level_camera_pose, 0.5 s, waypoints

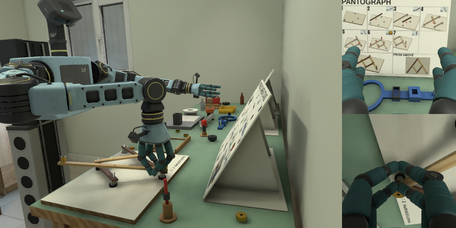R -56 284 646, 0 100 -1, -83 1 56, 0, tips 19 -6 130, 19 4 130, -19 3 125, -19 -7 129. L 237 159 1335, 93 12 -35, -35 0 -94, 112, tips 19 66 131, 19 -66 131, -19 -66 131, -19 66 131. Base. Camera 326, -1 20 98, 100 5 0
R486571411500600499417501556000t500500500i500500500m500500500r500500500 L559540584593512465465500406112t500500500i500500500m500500500r500500500 B500500500

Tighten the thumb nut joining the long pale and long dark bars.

R484571416500600500472500596000t500514493i500478486m500491496r500516492 L559540584593513465465500406112
